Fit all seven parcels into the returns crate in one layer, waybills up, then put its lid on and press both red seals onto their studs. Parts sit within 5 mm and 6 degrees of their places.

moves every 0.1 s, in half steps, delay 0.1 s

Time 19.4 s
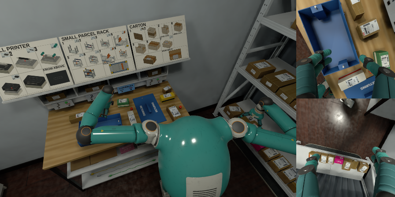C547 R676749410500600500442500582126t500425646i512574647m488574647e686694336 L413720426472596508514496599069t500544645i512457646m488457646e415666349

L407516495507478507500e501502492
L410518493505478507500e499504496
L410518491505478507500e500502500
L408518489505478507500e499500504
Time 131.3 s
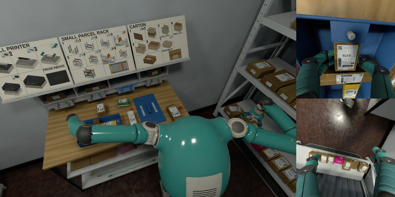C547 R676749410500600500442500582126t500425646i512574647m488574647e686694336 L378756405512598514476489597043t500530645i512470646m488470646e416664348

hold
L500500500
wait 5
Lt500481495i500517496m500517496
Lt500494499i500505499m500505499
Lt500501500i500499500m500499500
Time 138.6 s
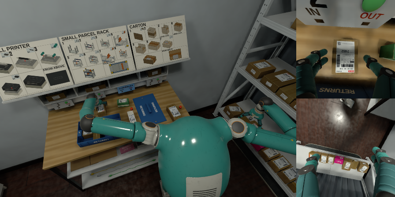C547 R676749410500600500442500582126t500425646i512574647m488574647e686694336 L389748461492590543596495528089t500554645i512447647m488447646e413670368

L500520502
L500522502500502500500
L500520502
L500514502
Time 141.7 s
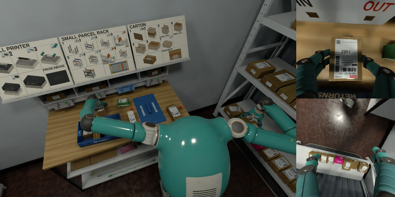C547 R676749410500600500442500582126t500425646i512574647m488574647e686694336 L389751462492590543596495527069t500544645i512458646m488458646e413671369

L500452490
L500452490
L500454490
L500456490500498500500
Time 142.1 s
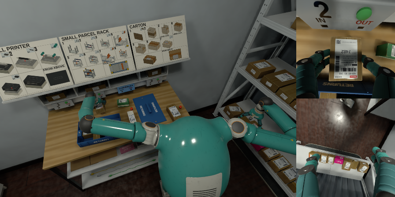C547 R676749410500600500442500582126t500425646i512574647m488574647e686694336 L389741460492590543596495527069t500544645i512458646m488458646e413668365

L497462485500494500500
L495470483500490500500
L492478478500482500500e502496476
L489486473500476500500
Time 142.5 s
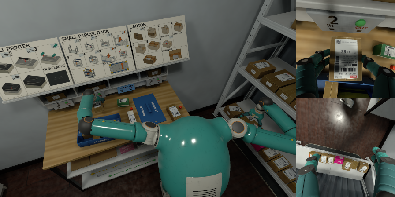C547 R676749410500600500442500582126t500425646i512574647m488574647e686694336 L388733457490590543595495531069t500544645i512458646m488458646e414666361

L487490471500472500500
L485494471500472500500
L485492471500472500500
L485494473500470500500
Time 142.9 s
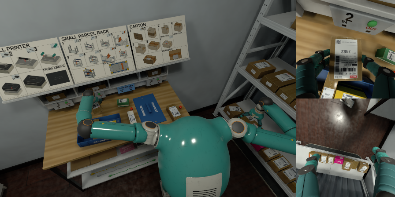C547 R676749410500600500442500582126t500425646i512574647m488574647e686694336 L385730451482590541587495549069t500544645i512458646m488458646e415664356

L487496471500470500500
L487496473500472500500
L489498473500472500500
L487500473500470500500
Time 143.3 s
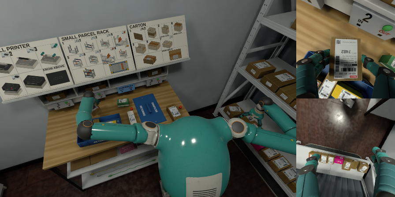C547 R676749410500600500442500582126t500425646i512574647m488574647e686694336 L382729445474590536575495566069t500544645i512458646m488458646e416663353

L489502473500470500500
L491500474500472500500
L491498474500472500500e499502492
L489498473500472500500
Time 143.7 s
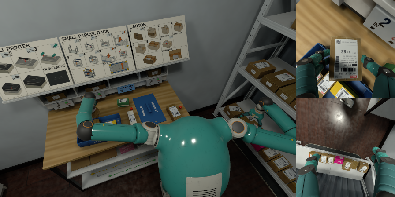C547 R676749410500600500442500582126t500425646i512574647m488574647e686694336 L379730439467590530558495581069t500544645i512458646m488458646e417661351

L489498473500470500500
L487500473498470500500
L487500473500470500500
L487500473500472500500
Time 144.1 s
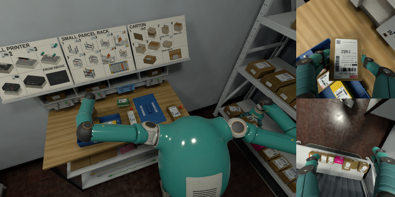C547 R676749410500600500442500582126t500425646i512574647m488574647e686694336 L377730433461590521539495592069t500544645i512458646m488458646e417661350

L489500473500472500500
L489498473500472500500
L489500472500470500500
L487500471500470500500
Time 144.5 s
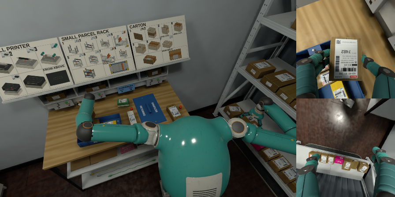C547 R676749410500600500442500582126t500425646i512574647m488574647e686694336 L374730427458590513519495598069t500544645i512458646m488458646e417660349

L487498473500472500500
L487498473500472500500
L490506478500474500500
L491512482498476500500
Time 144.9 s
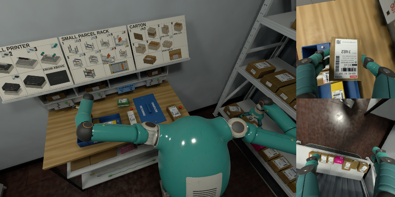C547 R676749410500600500442500582126t500425646i512574647m488574647e686694336 L371730421456590504498494600069t500544645i512458646m488458646e418659349

L496520489498482500500
L499524494500488500500
L500522498
L500514500500496500500
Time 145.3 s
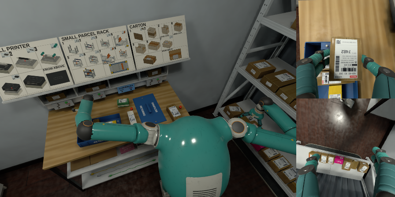C547 R676749410500600500442500582126t500425646i512574647m488574647e686694336 L370734418456590497484495599069t500544645i512458646m488458646e417660351

L502508500
hold
hold
L500498500
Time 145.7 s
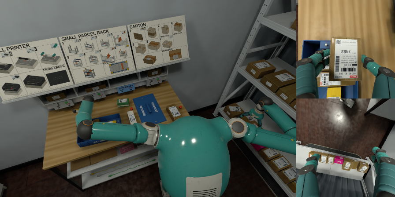C547 R676749410500600500442500582126t500425646i512574647m488574647e686694336 L370736418456590497482495598069t500544645i512458646m488458646e417660352

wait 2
L500500502
L499502504500498500500
L499502506
L501506504
L502508502
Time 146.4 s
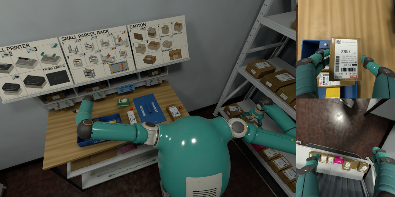C547 R676749410500600500442500582126t500425646i512574647m488574647e686694336 L369736419456590496481495598069t500544645i512458646m488458646e417661353

L500508500
L500508500
L500508500
L500508500
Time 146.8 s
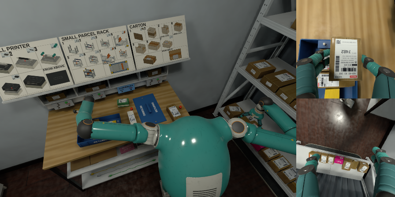C547 R676749410500600500442500582126t500425646i512574647m488574647e686694336 L370738419456590496481495598069t500544645i512458646m488458646e416661354

L500508500
L500510500
L500510500
L498510500
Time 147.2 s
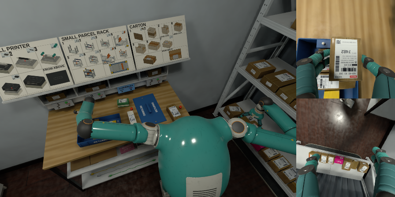C547 R676749410500600500442500582126t500425646i512574647m488574647e686694336 L370740419456590496481495598069t500544645i512458646m488458646e416662355

L498510500
L500510500
L500510500
L500510500
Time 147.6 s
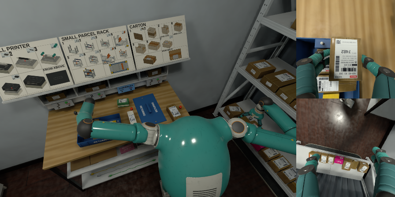C547 R676749410500600500442500582126t500425646i512574647m488574647e686694336 L369743419456590496481495598069t500544645i512458646m488458646e416662355

L500508498
L500508498
L500508498
L502506500
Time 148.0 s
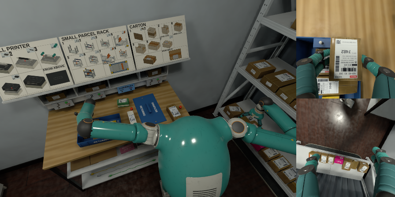C547 R676749410500600500442500582126t500425646i512574647m488574647e686694336 L369745419456590496481495598069t500544645i512458646m488458646e416662356

L502504500
hold
L500502498
hold
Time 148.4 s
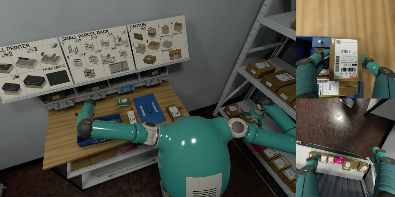C547 R676749410500600500442500582126t500425646i512574647m488574647e686694336 L369746419456590496481495598069t500544645i512458646m488458646e415663356

hold
L500498500
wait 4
L500500502
hold
hold
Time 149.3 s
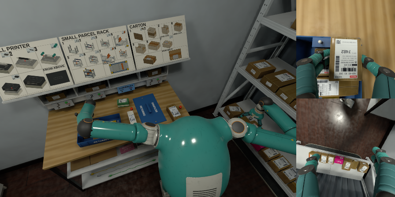C547 R676749410500600500442500582126t500425646i512574647m488574647e686694336 L369746419456590496481495598069t500544645i512458646m488458646e415663356

hold
L500500500t500484498i500513499m500513499
Lt500501500i500500501m500500501
Lt500501500i500499500m500499500
Lt500502500i500498500m500497500
Lt500503500i500497500m500496500
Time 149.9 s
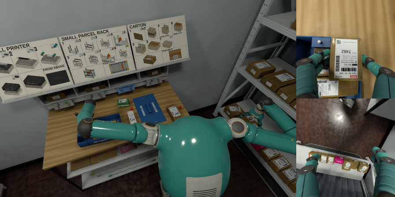C547 R676749410500600500442500582126t500425646i512574647m488574647e686694336 L369746419456590496481495598073t500547645i512456647m488457647e415663357

Lt500507500i500492500m500491500
Lt500506500m500491500
Lm500491499
Lt500501500
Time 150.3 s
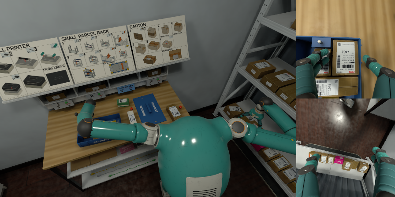C547 R676749410500600500442500582126t500425646i512574647m488574647e686694336 L369746419456590496481495598086t500553645i512449647m488449647e415663356

hold
Lm500501500
Lm500503501
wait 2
L500498500m500502500
L502492498m500502500
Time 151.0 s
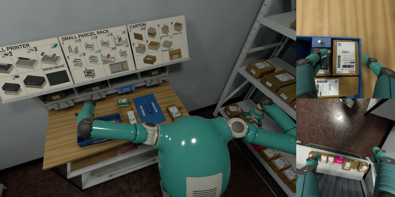C547 R676749410500600500442500582126t500425646i512574647m488574647e686694336 L369746419456590496481495598088t500553645i512448647m488447647e415663356

L504484501
L504478503e502500490
L506472503e502500490
L506464501e502498488
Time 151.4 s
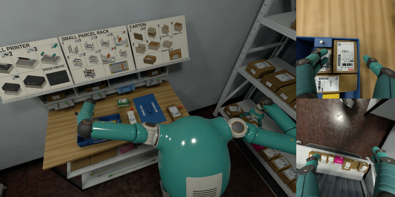C547 R676749410500600500442500582126t500425646i512574647m488574647e686694336 L370743419456590496481495598087t500553645i512448647m488449647e416662355

L506460501
L506462503
L504464503
L504468503
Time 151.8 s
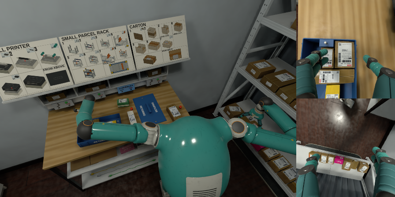C547 R676749410500600500442500582126t500425646i512574647m488574647e686694336 L371735420456590496481495598087t500553645i512448647m488449647e416661353

L504474503
L502482502
L500488500
L500496500
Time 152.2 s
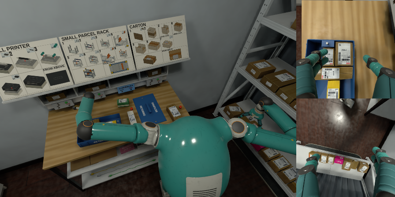C547 R676749410500600500442500582126t500425646i512574647m488574647e686694336 L372729420456590496481495598087t500553645i512448647m488449647e417661352

hold
hold
L505500505500504502500t500509500i500491500m500491500
L512500510500510502500t500513500i500485500m500485500
L522500514500516500500t500513500m500486500
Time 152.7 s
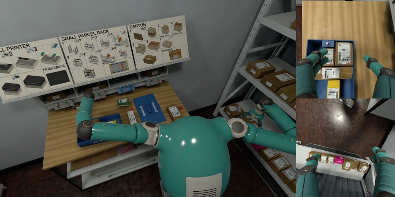C547 R676749410500600500442500582126t500425646i512574647m488574647e686694336 L372729420456590497482495598091t500555646i512446647m488447647e417661352

L529502518500522500500t500508500
L536502525500528500500
L541502530500532500500
L545502533500534500500
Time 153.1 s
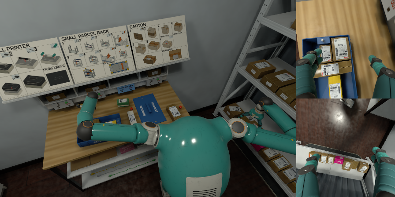C547 R676749410500600500442500582126t500425646i512574647m488574647e686694336 L378729424455589503498495600117t500568646i512434647m488433647e417660351

L547504533500534500500
L545504533500534500500
L545504533500536500500
L545504533500536500500
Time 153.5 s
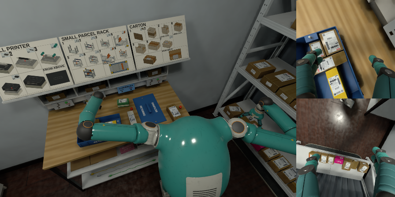C547 R676749410500600500442500582126t500425646i512574647m488574647e686694336 L388730432457589514523495597118t500568646i512434647m488433647e417660351

L543504532500534500500e495510505
L543504532500534500500
L544502535500534500500
L547504533498534502500
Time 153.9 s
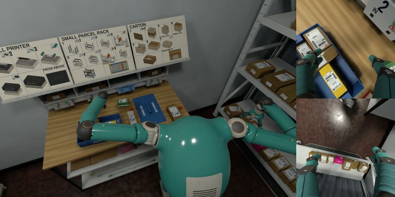C547 R676749410500600500442500582126t500425646i512574647m488574647e686694336 L397731439462589525547496588118t500568646i512434647m488433647e417661352

L547504533498536502500
L544504535500536500500
L542506534500534498500
L544510537500534500500
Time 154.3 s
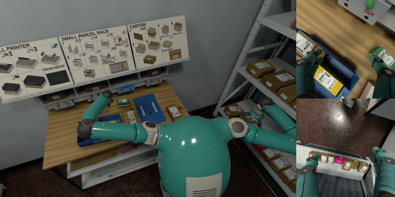C547 R676749410500600500442500582126t500425646i512574647m488574647e686694336 L407732446469589533568497573118t500568646i512434647m488433647e416662355

L546512539500534500500
L546514545500536500500
L544518549500536500500
L543522551500534500500
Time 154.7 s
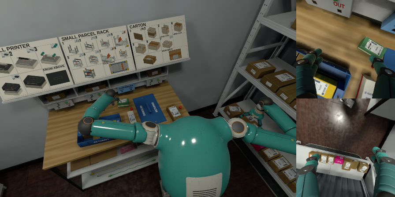C547 R676749410500600500442500582126t500425646i512574647m488574647e686694336 L418734455478589539585497553118t500568646i512434647m488433647e414665361

L543524551500534500500
L543524553502534498500
L541524550502532498500
L539524544500530500500
